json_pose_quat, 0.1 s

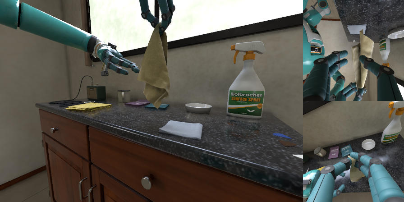R 495 230 1107, 78 13 -61, -4 -97 -25, 0, tips 0 -4 143, 12 0 145, -12 2 147. L 461 321 991, -2 -88 -47, 100 -3 0, 27, tips 0 23 146, 12 -22 147, -12 -22 147. Head 33 8. Camera 170 51 941, 83 54 -14, 55 -84 0
{"right": {"position": [0.495, 0.230, 1.107], "rotation": [0.106, -0.895, 0.072, -0.427], "gripper": 0.000, "thumb": [0.000, -0.004, 0.143], "index": [0.012, 0.000, 0.145], "middle": [-0.012, 0.002, 0.147]}, "left": {"position": [0.461, 0.321, 0.991], "rotation": [0.361, 0.614, 0.597, -0.369], "gripper": 0.027, "thumb": [0.000, 0.023, 0.146], "index": [0.012, -0.022, 0.147], "middle": [-0.012, -0.022, 0.147]}, "head": [0.578, 0.139]}

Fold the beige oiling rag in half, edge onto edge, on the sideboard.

{"right": {"thumb": [0.000, 0.017, 0.129], "index": [0.012, -0.017, 0.134], "middle": [-0.012, -0.020, 0.134]}, "left": {"position": [0.461, 0.322, 0.991], "gripper": 0.028, "middle": [-0.012, -0.023, 0.147]}}
